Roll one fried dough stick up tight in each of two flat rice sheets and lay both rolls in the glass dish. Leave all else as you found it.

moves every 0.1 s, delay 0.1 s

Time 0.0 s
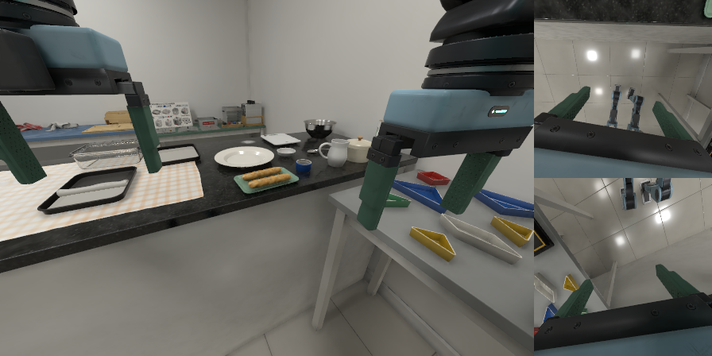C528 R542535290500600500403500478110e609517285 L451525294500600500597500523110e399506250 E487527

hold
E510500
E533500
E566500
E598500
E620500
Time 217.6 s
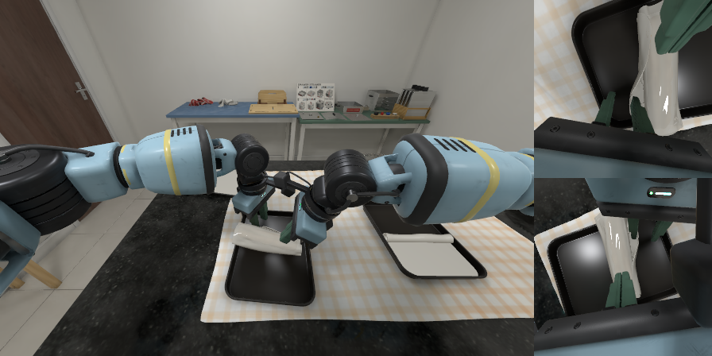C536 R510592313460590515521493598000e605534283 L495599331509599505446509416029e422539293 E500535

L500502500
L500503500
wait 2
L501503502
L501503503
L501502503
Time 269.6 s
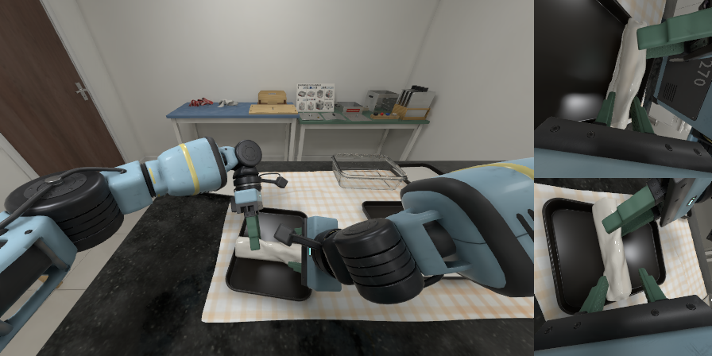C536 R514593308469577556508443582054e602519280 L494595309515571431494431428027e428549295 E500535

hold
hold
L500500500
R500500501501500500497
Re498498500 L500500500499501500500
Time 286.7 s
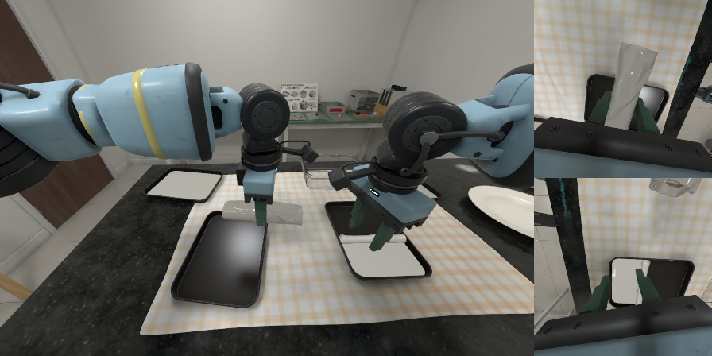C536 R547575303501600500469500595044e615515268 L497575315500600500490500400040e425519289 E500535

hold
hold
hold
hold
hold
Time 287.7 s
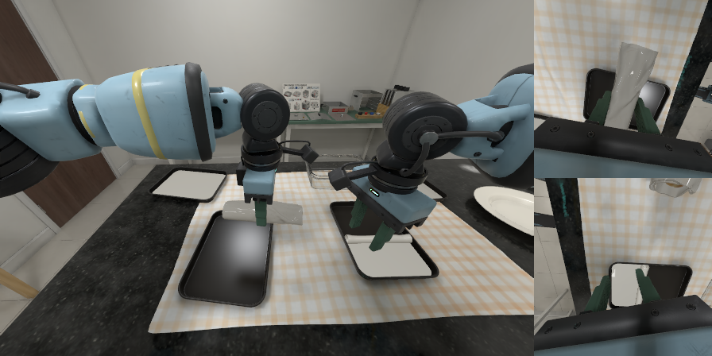C536 R548575303501600500469500595044e615515268 L497575316500600500490500400040e425519289 E500535

hold
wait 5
B500498500
B500497500
B500496500
B500495500
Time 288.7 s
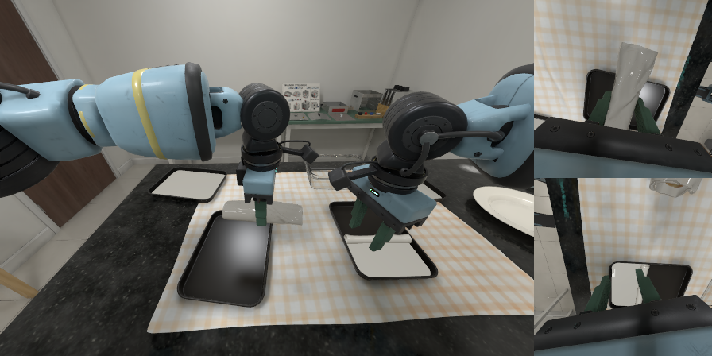C536 R548575303501600500469500595044e615515268 L497575316500600500490500400040e425519289 E500535

B500494500
B500493500
B500493500
B500492500
B500491500
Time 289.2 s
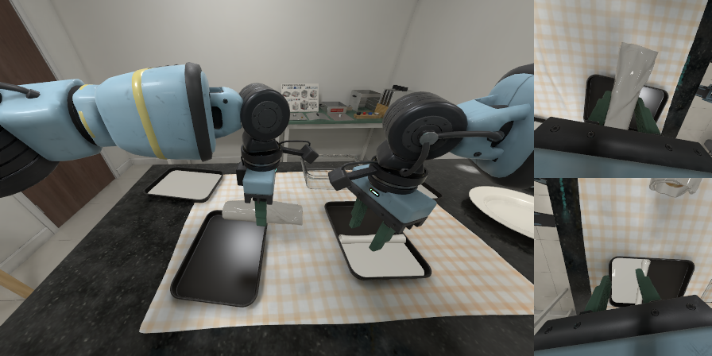C536 R548575303501600500469500595044e615515268 L497575316500600500490500400040e425519289 E500535

B500490500
B501490500
B501490500
B500490500
B500489499
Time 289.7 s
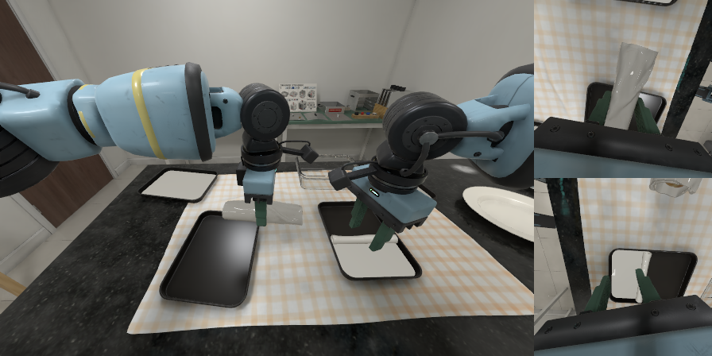C536 R548575303501600500469500595044e615515268 L497575315500600500490500400040e425519289 E500535

B500489499
B500490500
B500490500
B500490500
B500490500
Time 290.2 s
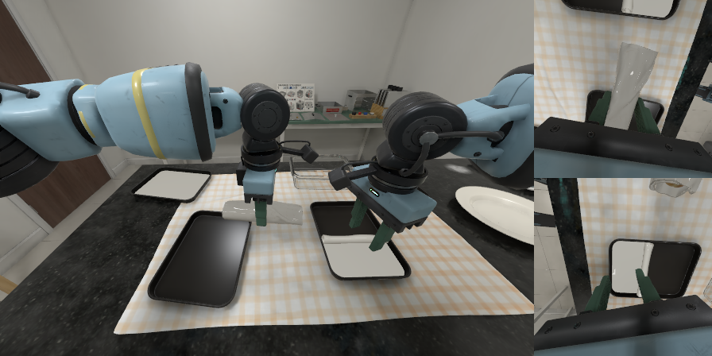C536 R548575303501600500469500595044e615515268 L498575315500600500490500400040e425519289 E500535

B500491500
B500491500
B500492500
B500493500
B501494500
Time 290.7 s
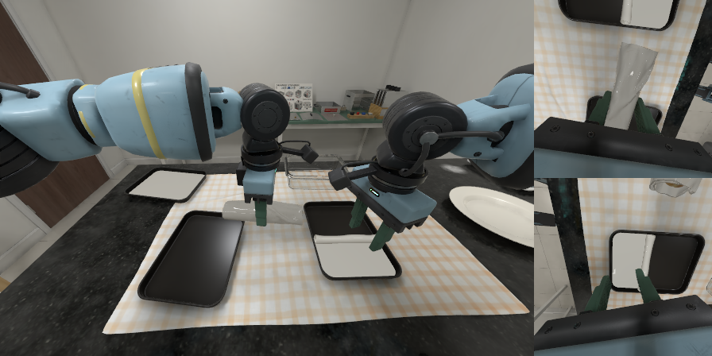C536 R548575303501600500469500595044e615515268 L497575315500600500490500400040e425519289 E500535

B501495500
B500496500
B500497500
B500498500
hold
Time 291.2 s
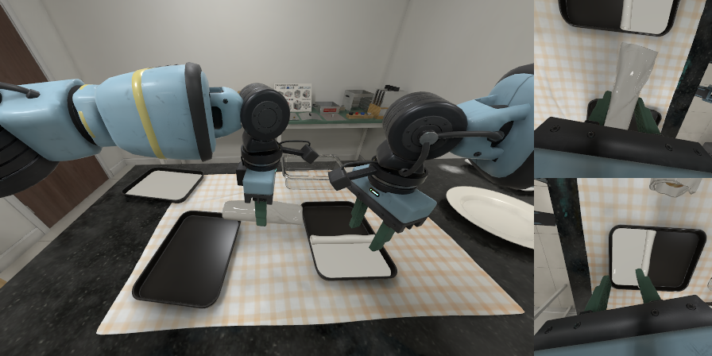C536 R548575303501600500469500595044e615515268 L497575316500600500490500400040e425519289 E500535

B500499500
B500498500
B500498500
B500497500
B500496500
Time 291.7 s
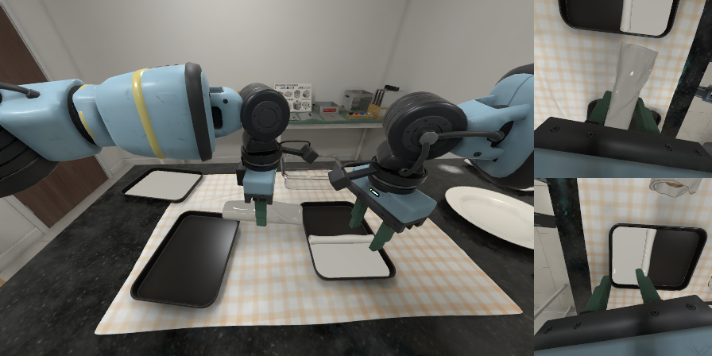C536 R548575303501600500469500595044e615515268 L497575316500600500490500400040e425519289 E500535

B500494500
B500493500
B500493500
B500492500
B500491500
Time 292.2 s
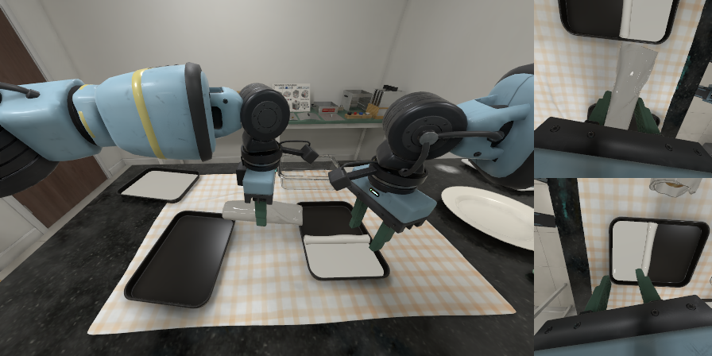C536 R548575303501600500469500595044e615515268 L497575315500600500490500400040e425519289 E500535

B500491500
B500490499
B500490499
B500490500
B500489500
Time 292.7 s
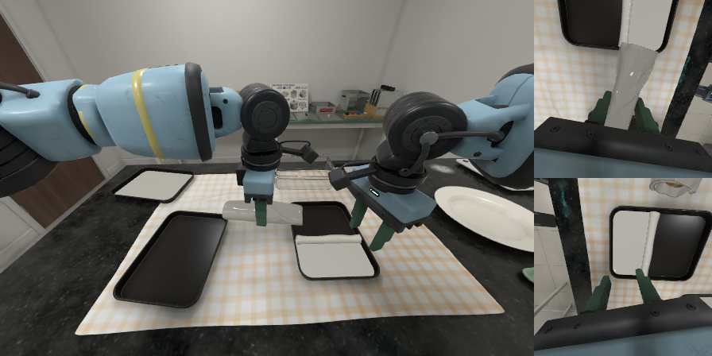C536 R548575303501600500469500595044e615515268 L497575316500600500490500400040e425519289 E500535

B501489500
B501490500
B500490500
B500490500
B500491500
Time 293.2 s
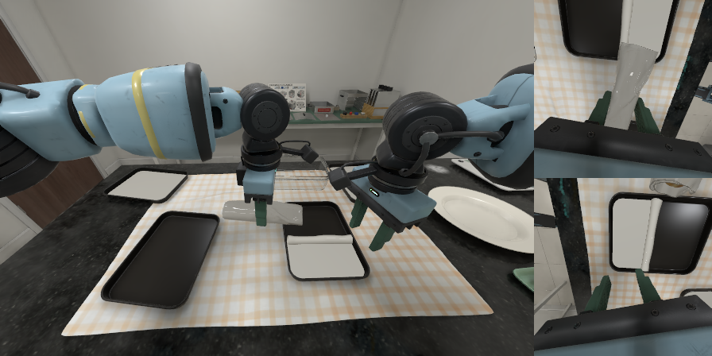C536 R548575303501600500469500595044e615515268 L498575315500600500490500400040e425519289 E500535

B500491500
B500492500
B500493500
B500494500
B500494500
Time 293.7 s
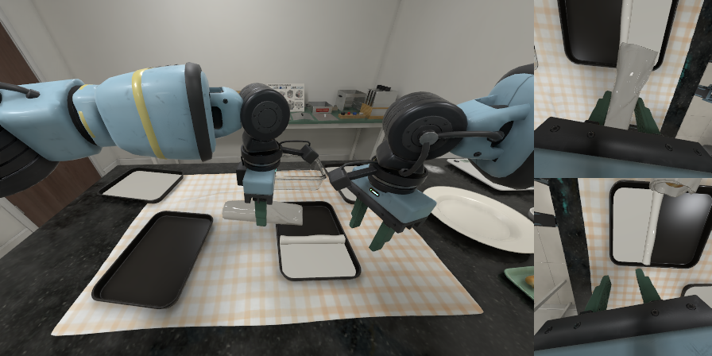C536 R548575303501600500469500595044e615515268 L497575315500600500490500400040e425519289 E500535

B500495500
B500496500
hold
hold
B500500500
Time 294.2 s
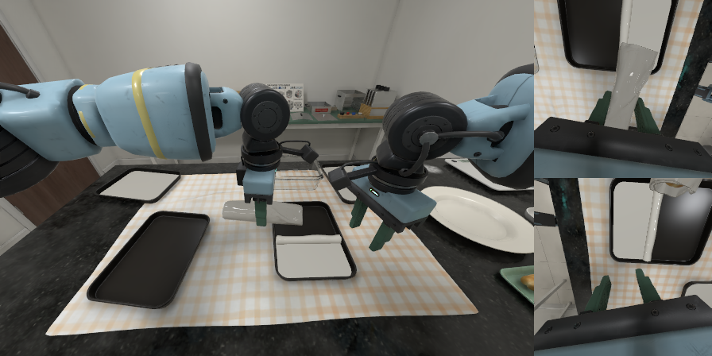C536 R548575303501600500469500595044e615515268 L497575316500600500490500400040e425519289 E500535

B500499500
B500497500
B500496500
B500495500
B500494500
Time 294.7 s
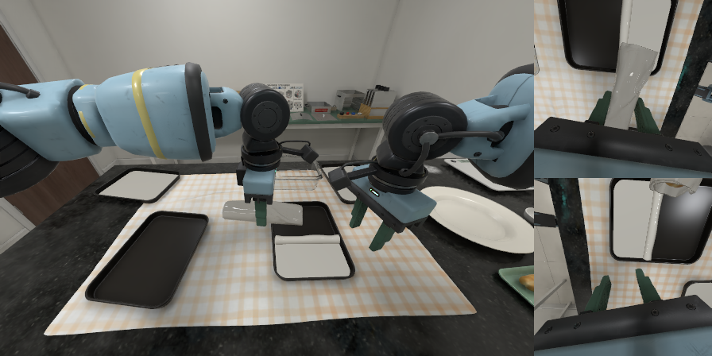C536 R548575303501600500469500595044e615515268 L497575315500600500490500400040e425519289 E500535

B500493500
B501492500
B501492500
B500491499
B500490499
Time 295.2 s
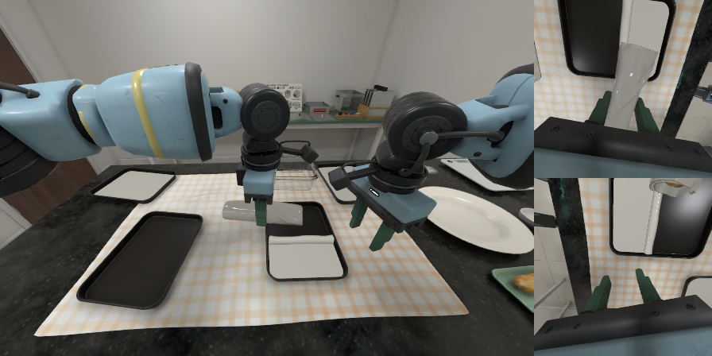C536 R548575303501600500469500595044e615515268 L497575315500600500490500400040e425519289 E500535

B500490500
B500490500
B500489500
B500489500
B500490500
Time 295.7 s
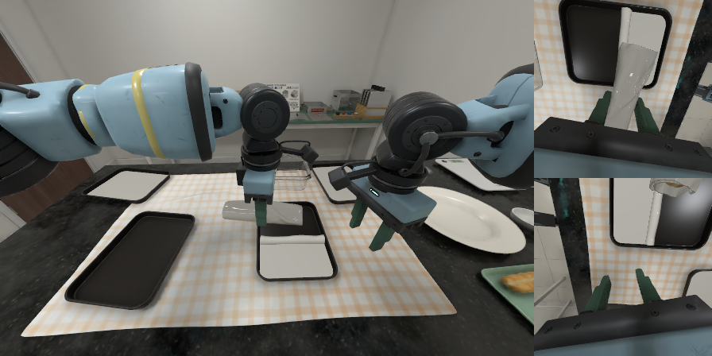C536 R548575303501600500469500595044e615515268 L498575315500600500490500400040e425519289 E500535

B500490500
B500490500
B500491500
B500492500
B501493500
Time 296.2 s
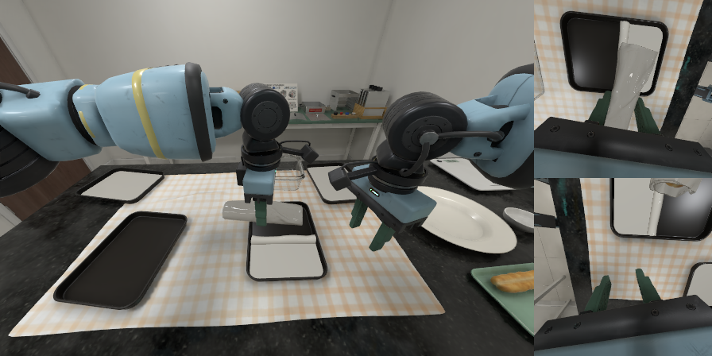C536 R548575303501600500469500595044e615515268 L497575315500600500490500400040e425519289 E500535

B501493500
B500494500
B500495500
B500497500
B500498500
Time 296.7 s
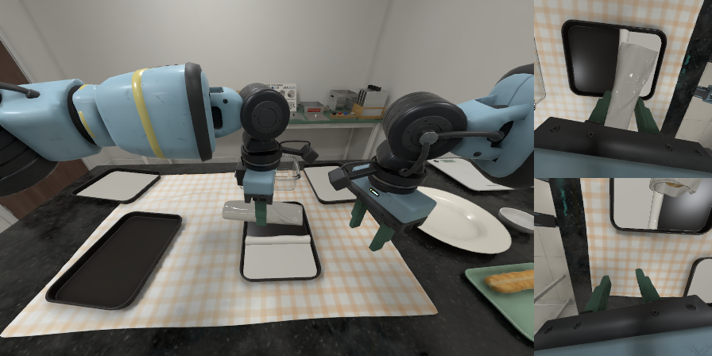C536 R548575303501600500469500595044e615515268 L497575316500600500490500400040e425519289 E500535

hold
hold
B500499500
B500497500
B500496500
B500495500
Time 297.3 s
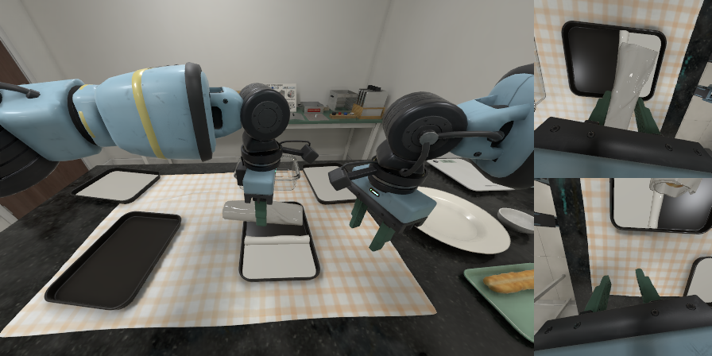C536 R548575303501600500469500595044e616515268 L498575316500600500490500400040e425519289 E500535

B500494500
B500493500
B500492500
B500491500
B500491499
